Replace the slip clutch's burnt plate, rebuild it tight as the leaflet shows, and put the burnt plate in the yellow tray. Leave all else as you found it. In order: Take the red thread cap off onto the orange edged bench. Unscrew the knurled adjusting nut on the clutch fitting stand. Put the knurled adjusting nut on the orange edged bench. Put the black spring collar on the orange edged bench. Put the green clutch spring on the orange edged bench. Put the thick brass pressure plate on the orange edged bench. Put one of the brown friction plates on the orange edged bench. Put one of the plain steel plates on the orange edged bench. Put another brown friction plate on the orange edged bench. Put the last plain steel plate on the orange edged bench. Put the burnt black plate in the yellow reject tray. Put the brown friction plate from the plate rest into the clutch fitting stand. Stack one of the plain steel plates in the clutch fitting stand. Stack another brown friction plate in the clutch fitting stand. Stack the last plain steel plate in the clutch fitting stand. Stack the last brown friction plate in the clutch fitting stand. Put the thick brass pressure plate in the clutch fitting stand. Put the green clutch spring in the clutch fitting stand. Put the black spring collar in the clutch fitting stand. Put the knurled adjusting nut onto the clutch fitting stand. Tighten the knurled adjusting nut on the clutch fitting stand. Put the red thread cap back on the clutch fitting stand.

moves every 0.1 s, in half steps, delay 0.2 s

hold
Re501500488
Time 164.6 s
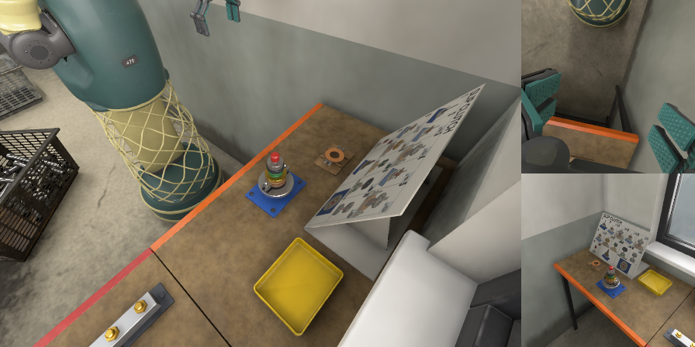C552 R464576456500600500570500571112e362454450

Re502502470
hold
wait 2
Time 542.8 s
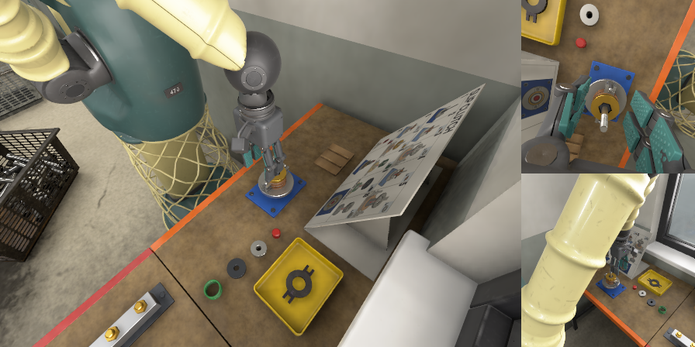C552 R494604335500600500427500568054e405466336

R456528431
R454528429498500500503
R456526427500500500503e467520456
R458526423500500502497
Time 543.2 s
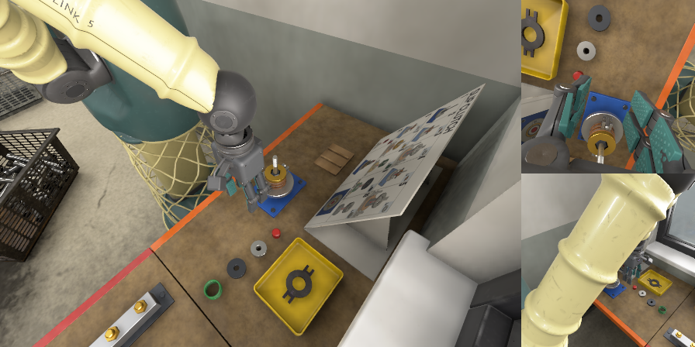C552 R483610318500600500427500568055e396470325

R461528422
R460528424498500500500
R458526427
R456526429e466526464
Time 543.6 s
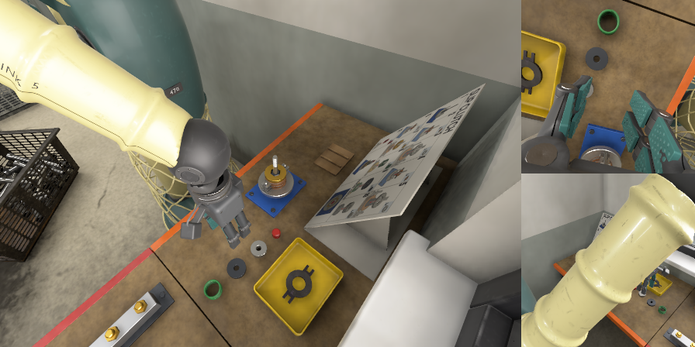C552 R474617300500600501427500568052e389475315

R462526432
R468528438
R477532455
R486536471
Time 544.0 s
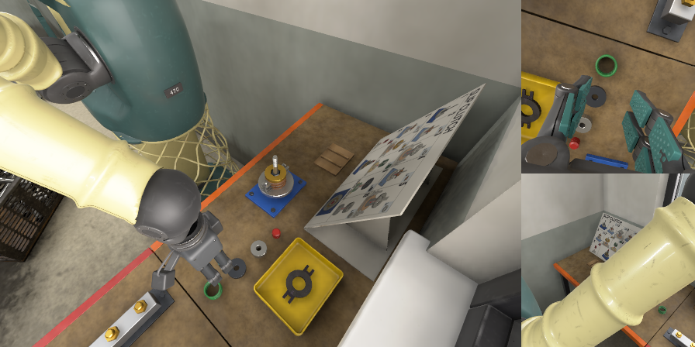C552 R465623285500600500427500568052e382481307

R495538486
R500538496
R502530500
R502520502
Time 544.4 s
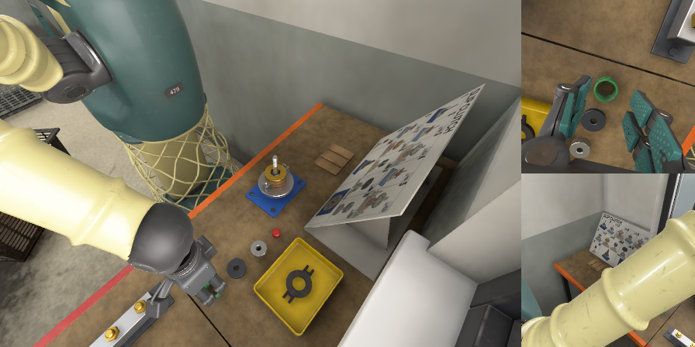C552 R463630281500600500427500568052e383485304

R500508500
hold
hold
hold
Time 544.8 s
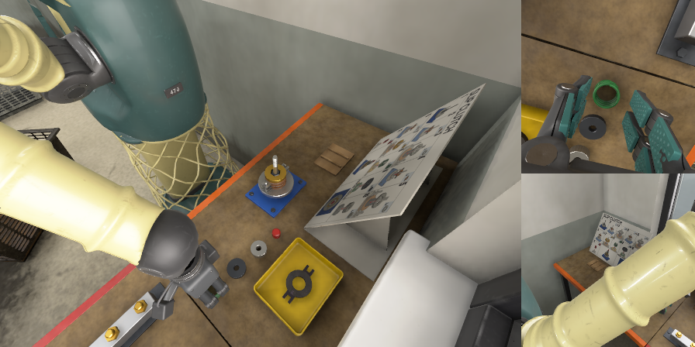C552 R463634281500600500427500568052e386487303

R500502500
R500506500
R502512500
R504518498500500500503
R504522498
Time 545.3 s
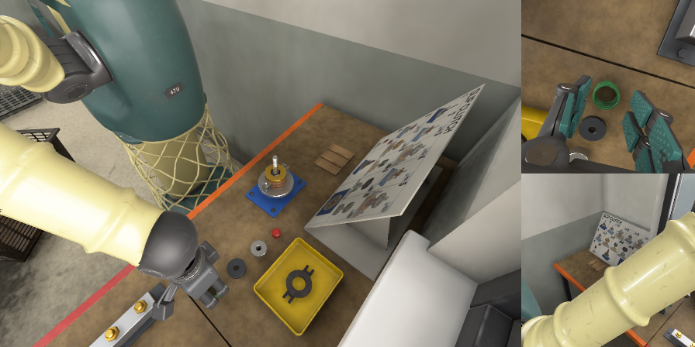C552 R464635281500600500427500568052e387487302

R502522498500500500496
R500518500
R500516500
R500512500
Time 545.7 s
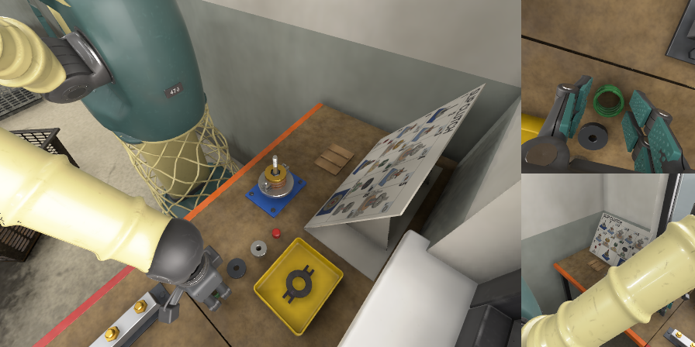C552 R464640280500600500427500568050e390489301

R500508500
hold
hold
R502498500500500500481
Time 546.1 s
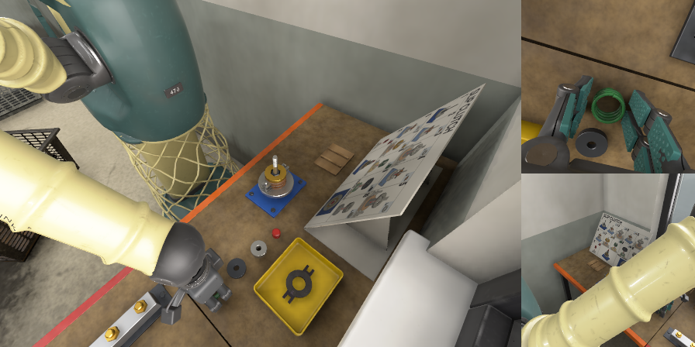C552 R464642280500600500427500568050e391491300

hold
hold
hold
hold
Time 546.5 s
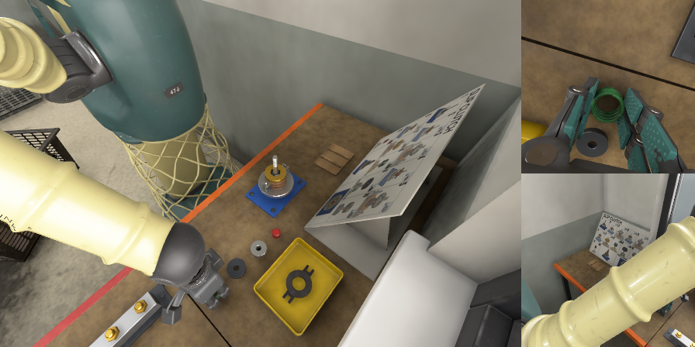C552 R464642280500600500427500568036e391491300

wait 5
R500496500
R500492500
R500480500
R500466502
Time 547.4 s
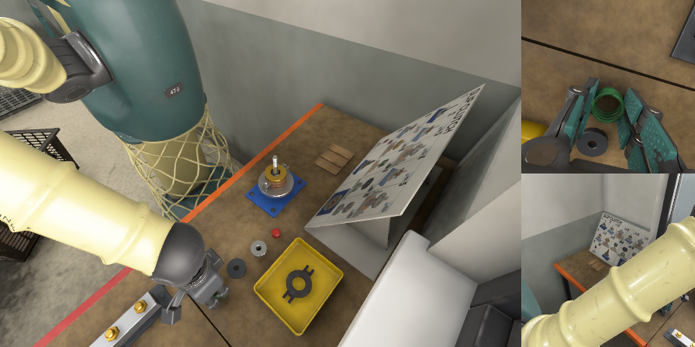C552 R464642280500600500427500568036e391491300

R502450502e469480510
R502444506
R505444512
R513448523
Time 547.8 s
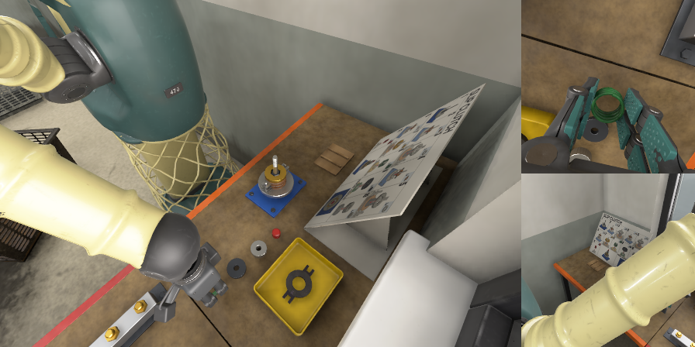C552 R464632280500600500427500568036e385486303

R524454539
R531460554
R534464562
R536464566
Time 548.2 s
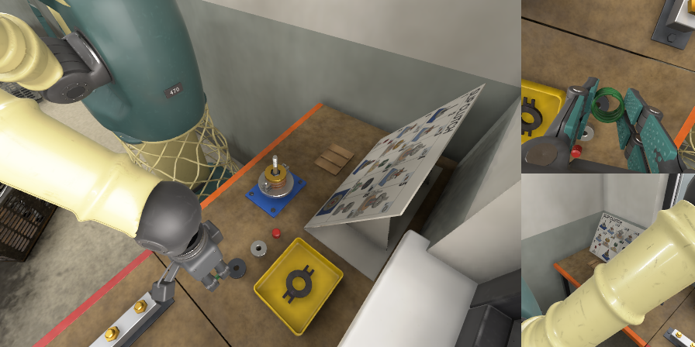C552 R469621288500600500427500568036e385480309

R538466570e520478531
R540468572
R540466572
R540464574
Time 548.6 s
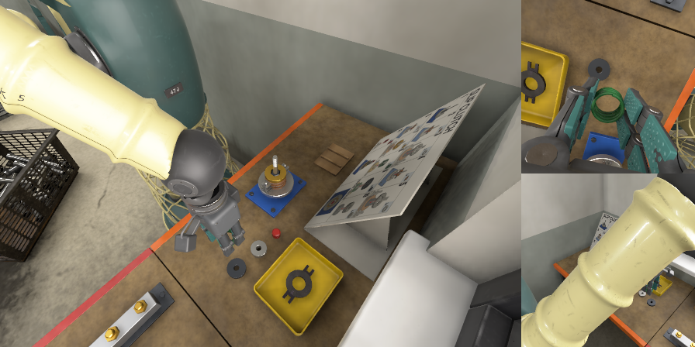C552 R477614304500600500427500568036e391474318

R542464573
R542466569
R540468570
R538472572
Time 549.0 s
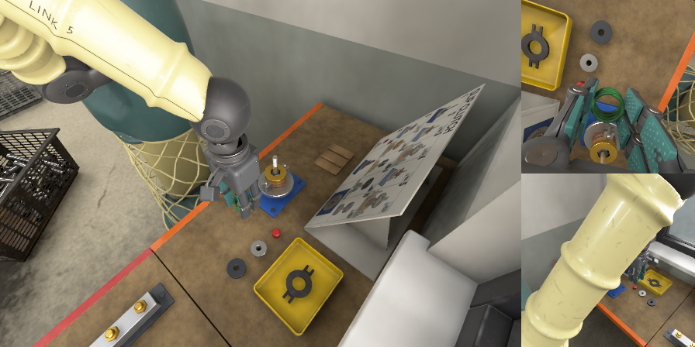C552 R485607318500600500427500568036e395470325

R538478568
R538486564
R537494560
R535496558e533498522
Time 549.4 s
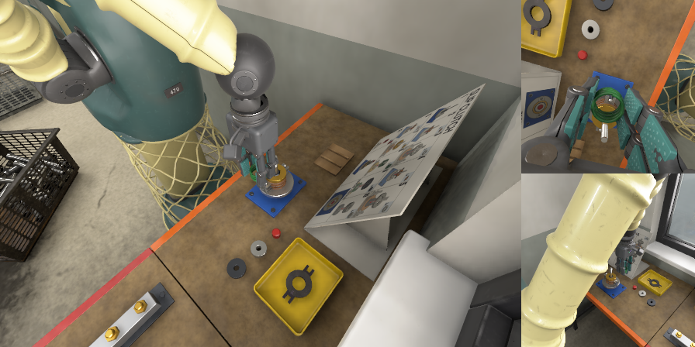C552 R495601335500600500427500568036e403465336

R529498552
R522502541
R514506527
R507510512
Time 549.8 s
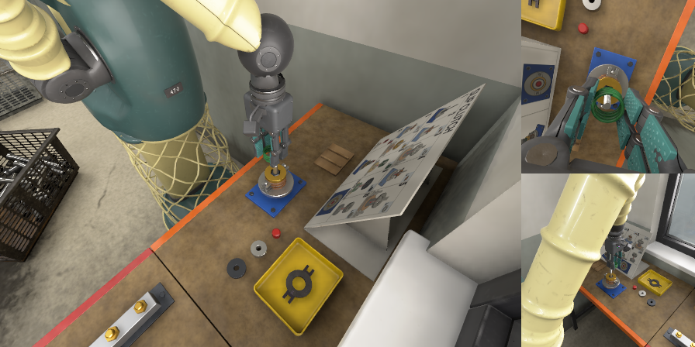C552 R501601346500600500427500568036e410465341

R502518504
R500526500
R502532500
R502536500
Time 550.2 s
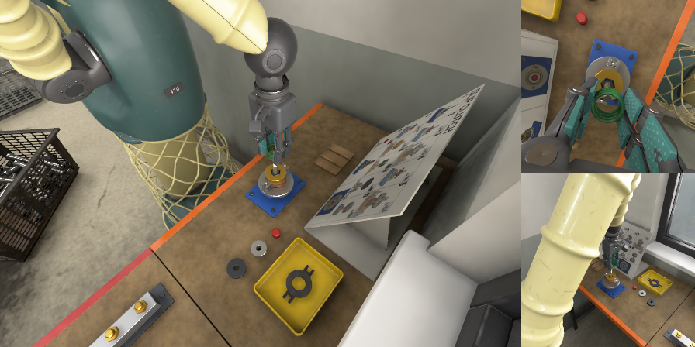C552 R502604347500600500427500568036e413466341

R500536500
R500534500
R500532502
R500530504
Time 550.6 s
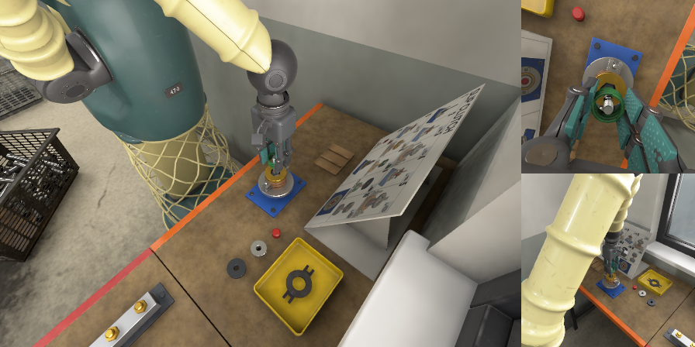C552 R502612347500600500427500568036e418468341

R500522502
R498514500
hold
hold
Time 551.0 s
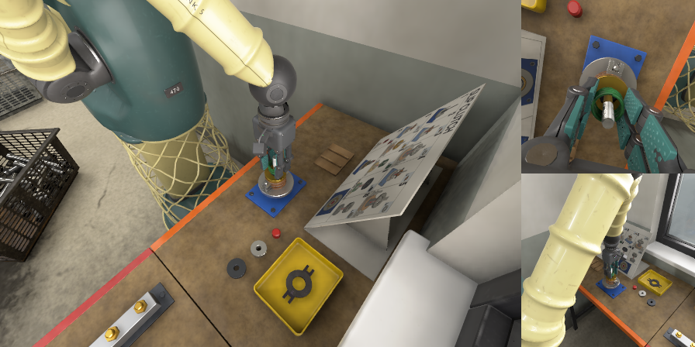C552 R502618348500600500427500568036e423471341

hold
R502500500
R502502500
R500504500
R500504500
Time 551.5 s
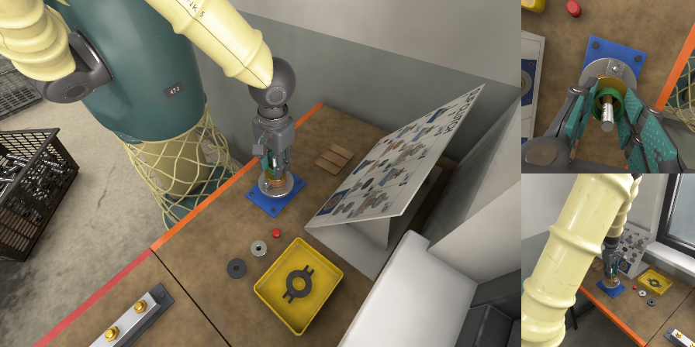C552 R502619348500600500427500568036e423471341

R500504500
hold
R500502502
R500502502
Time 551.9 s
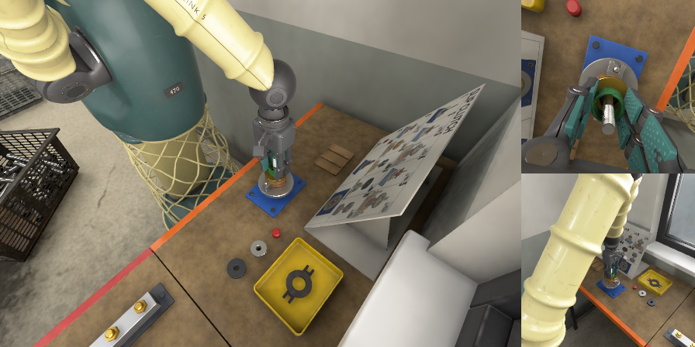C552 R502620348500600500427500568036e423471341

R500502502
R500502502
R498504500
R498504500
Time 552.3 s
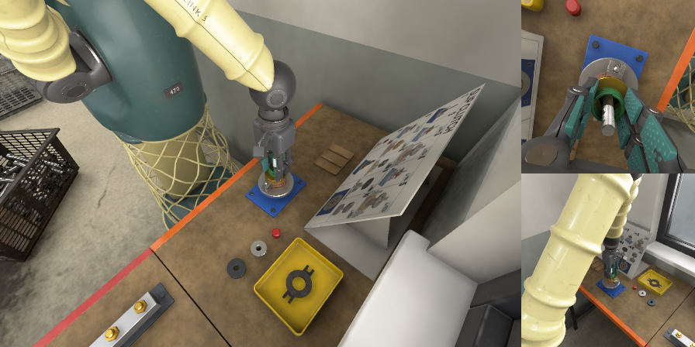C552 R502620348500600500427500568036e424472341

hold
R500500500
hold
hold
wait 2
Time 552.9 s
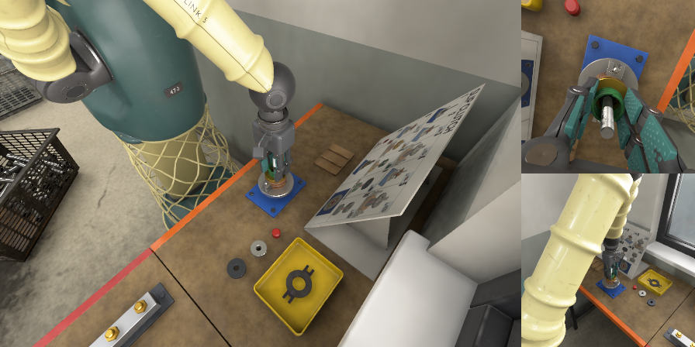C552 R502621348500600500427500568036e424472341

hold
R500500502500500500514
hold
hold
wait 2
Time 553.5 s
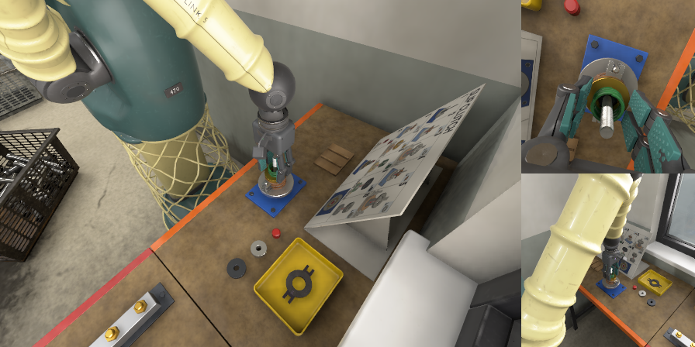C552 R502621348500600500427500568050e424472341

hold
R500498500
R500496498
R500494498
R500496500
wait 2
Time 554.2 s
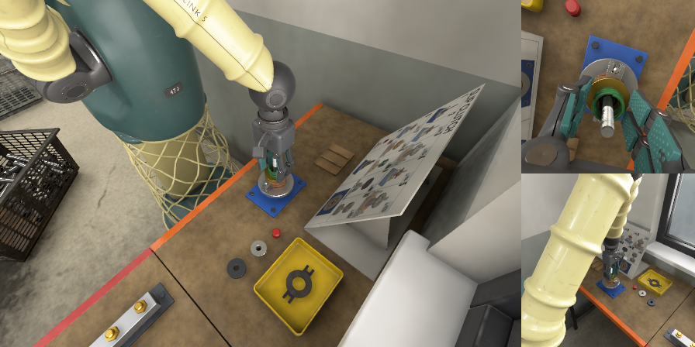C552 R502620348500600500427500568050e423471341

R500492500
R500482502
R500468502
R500456502
R500450500
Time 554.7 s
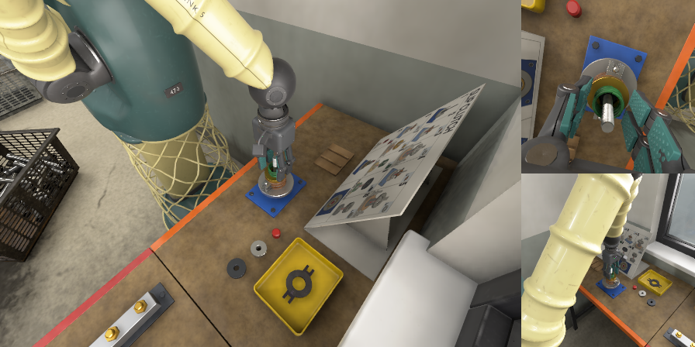C552 R502618348500600500427500568050e422471341

R498450496
R493458488
R487470475500500500504
R480484459
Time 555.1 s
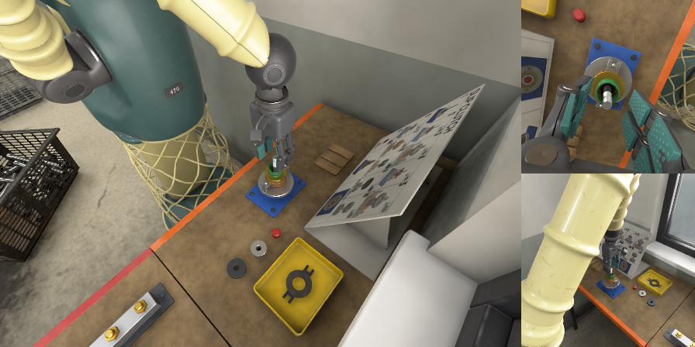C552 R502606347500600500427500568050e413466341

R473498446500500500504
R470510438
R470518434
R472524434
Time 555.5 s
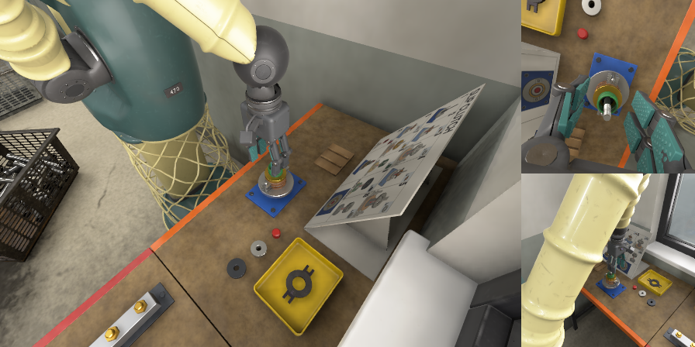C552 R498604339501600500427500568058e408466337

R472530432
R472532434
R472534434
R470534430
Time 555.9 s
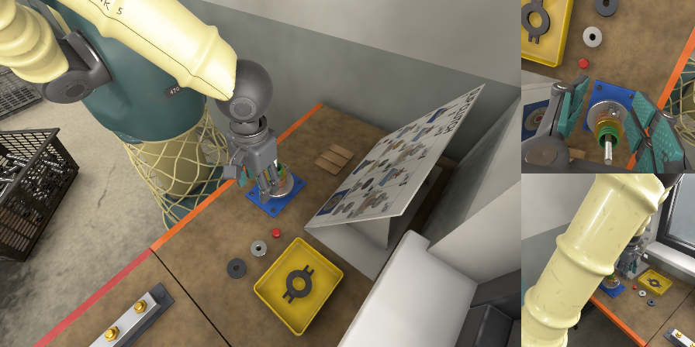C552 R490610323500600500427500568058e402470326

R468534430
R468536434
R472536438e486528461
R475538442
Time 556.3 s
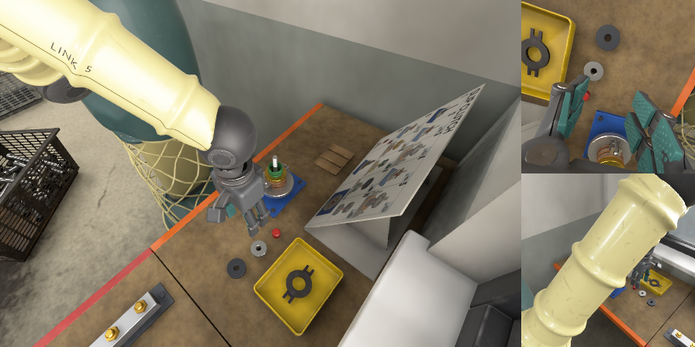C552 R483618307500600500427500568058e398476318

R479540447
R484540461
R489540477
R495538490
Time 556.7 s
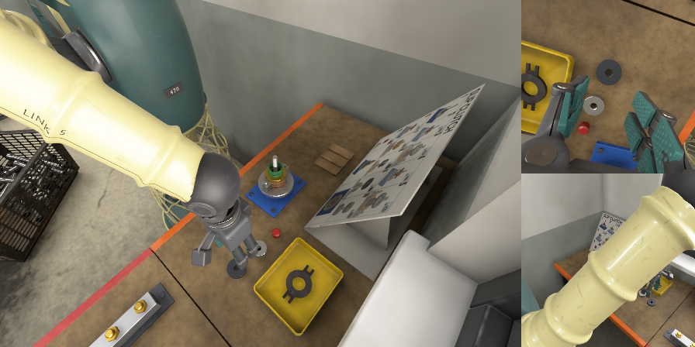C552 R478626295500600500427500568058e397482310

R498536496
R500526498
R498516500
R498508502
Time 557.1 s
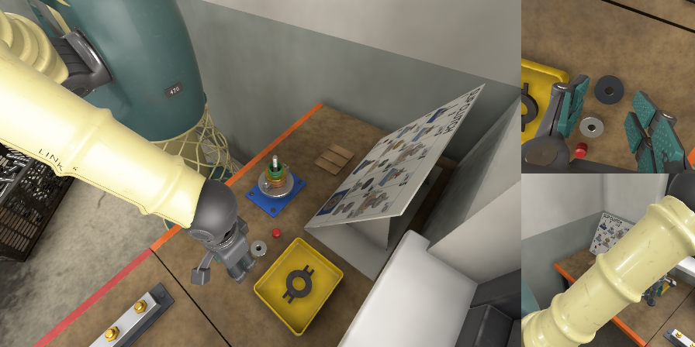C552 R477634292500600500427500568058e400485308

hold
hold
R500500500
R500504500
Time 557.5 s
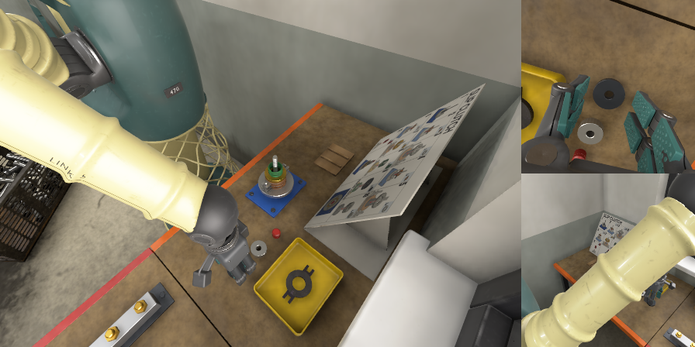C552 R477636292500600500427500568058e401486308

R498510500
R498514500500500500503
R500514500
R500516500
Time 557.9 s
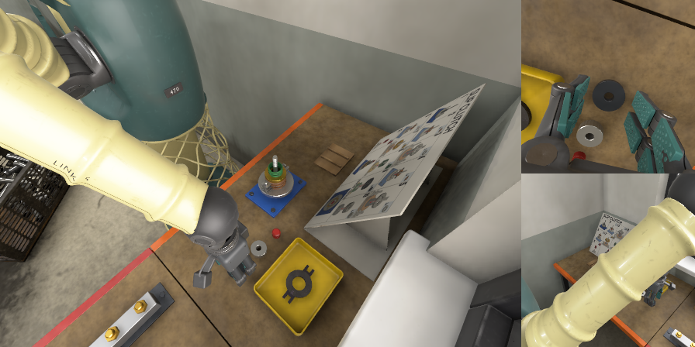C552 R477638292500600500427500568058e402487307

R500516500500500500495
R500516500
R500510500
R500504500
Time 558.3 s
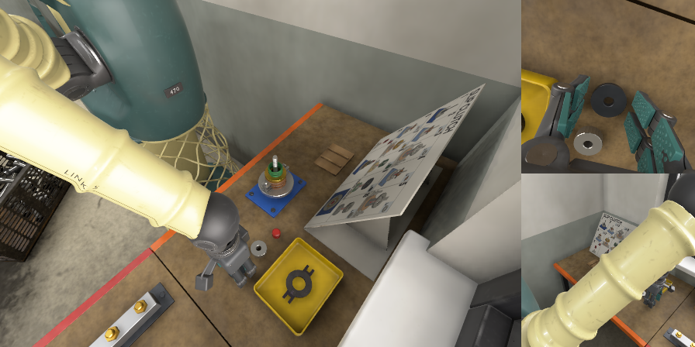C552 R476642292500600500427500568056e404489306

hold
R500500502500500500481
hold
hold
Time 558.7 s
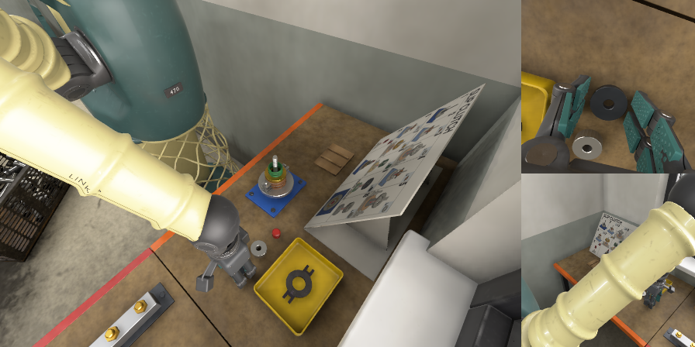C552 R476643292500600500427500568044e405489306

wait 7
R500498500
R500492500
R500480500
R500468500
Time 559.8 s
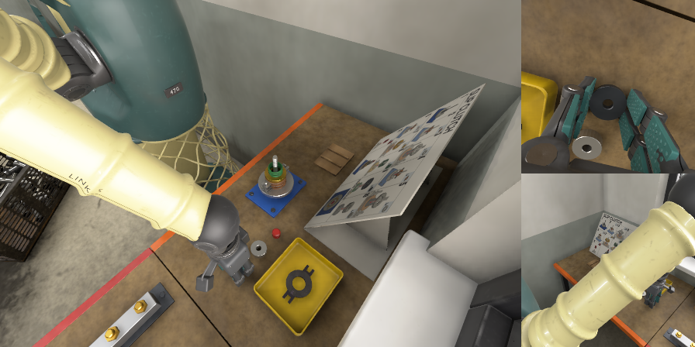C552 R476642292500600500427500568043e405489306

R500456500
R500448502
R502442506e467476512
R505442514
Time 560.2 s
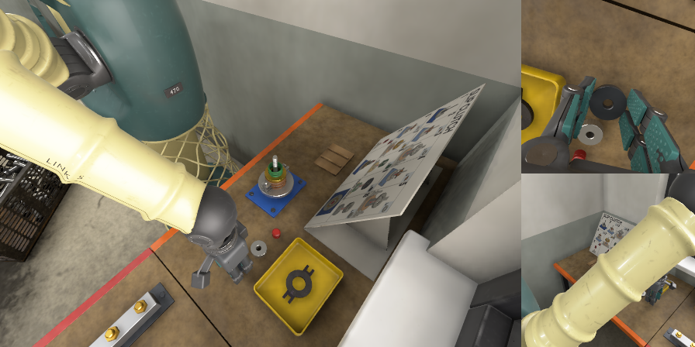C552 R476634292501600500427500568043e401486308

R514448533
R521454551
R526458564
R528456568
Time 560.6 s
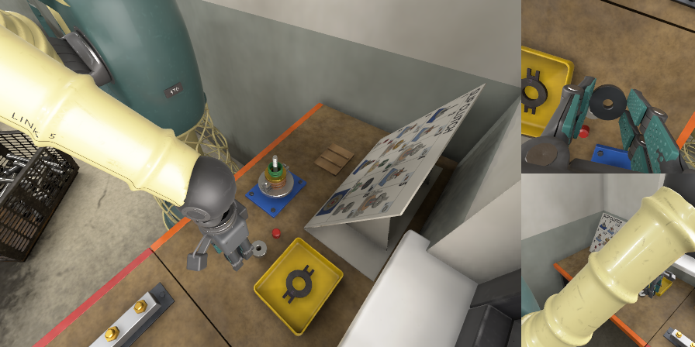C552 R479622299500600500427500568043e396478314

R532458570
R536458570e516478535
R536458568
R534458568
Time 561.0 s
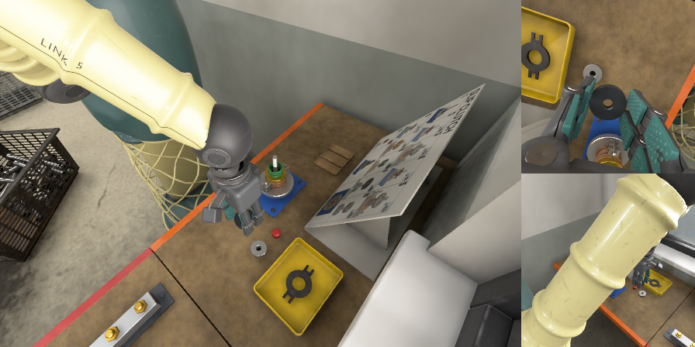C552 R485613312500600500427500568043e398473321

R534460568
R534464570
R532474566
R528484562
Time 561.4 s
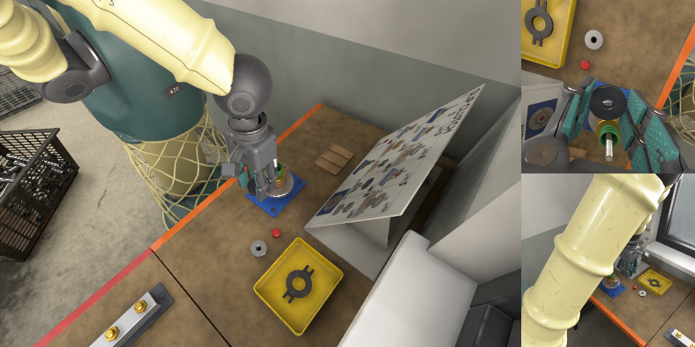C552 R493605327500600500427500568043e402468330

R529492558
R527498554
R521500543
R516502533
